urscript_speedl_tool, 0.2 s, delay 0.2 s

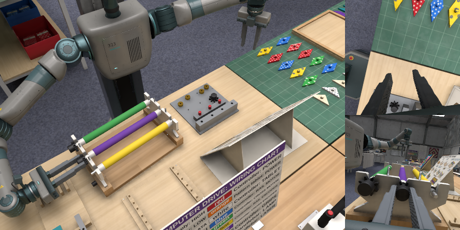R -397 928 578, 78 0 62, 62 0 -78, 28. L 303 842 1121, 0 100 0, 86 0 -51, 45. Base. Camera 1902, -4 76 65, 100 6 0

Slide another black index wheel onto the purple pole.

speedl(in_tool([0.001, -0.003, 0.011, 0.00, 0.00, 0.00]), a=5) # right
rq_move(254) # right
speedl(in_tool([-0.002, -0.001, -0.001, 0.00, 0.00, 0.00]), a=5) # left
rq_move(165) # left
set_base([0.000, 0.000, 0.00])
